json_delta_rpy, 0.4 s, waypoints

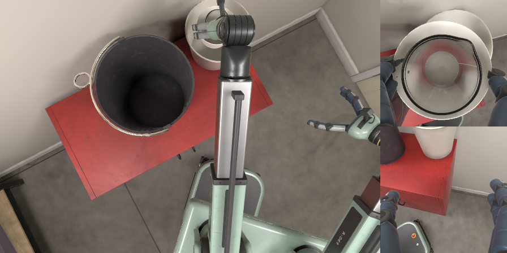R 591 -27 1211, 38 65 -65, 87 -50 0, 126, tips 0 -75 146, 12 74 147, -12 74 147. L 709 393 1265, 39 20 -90, 45 -89 0, 107, tips 0 63 146, 12 -62 146, -12 -61 147. Camera 357 382 2025, 5 0 -100, 29 -96 2

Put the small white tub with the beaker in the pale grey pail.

{"right": {"position": {"x": 0.5, "y": 0.3, "z": 0.0}, "rotation": {"roll": 0.1, "pitch": 0.1, "yaw": 0.0}}, "left": {"position": {"x": 57.1, "y": -14.9, "z": -109.5}, "rotation": {"roll": 0.2, "pitch": -0.2, "yaw": -3.0}, "grip": 0.74, "thumb": {"thumb_x": 0.0, "thumb_y": -15.1, "thumb_z": 2.4}, "index": {"index_x": 0.0, "index_y": 16.5, "index_z": 2.0}, "middle": {"middle_x": 0.0, "middle_y": 14.1, "middle_z": 2.0}}}
